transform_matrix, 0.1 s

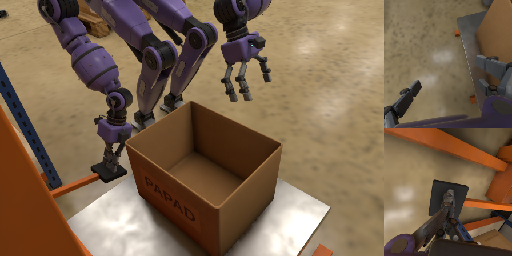R 180 -413 134, 0 -42 -91, 0 -91 42, 0. L 533 -49 397, 42 0 -91, 0 -100 0, 128. Camera 944 -707 873, -57 53 -62, 72 69 -7
right matrix: 1.000 0.002 -0.005 0.180 0.000 -0.907 -0.422 -0.413 -0.005 0.422 -0.907 0.134; gripper: 0.000
left matrix: 0.906 0.001 0.423 0.533 0.002 -1.000 -0.003 -0.049 0.423 0.004 -0.906 0.397; gripper: 0.128

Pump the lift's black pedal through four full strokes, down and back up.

right matrix: 1.000 0.001 -0.001 0.180 0.001 -0.907 -0.422 -0.407 -0.001 0.422 -0.907 0.185
left matrix: 0.906 0.002 0.423 0.533 0.003 -1.000 -0.002 -0.049 0.423 0.003 -0.906 0.396
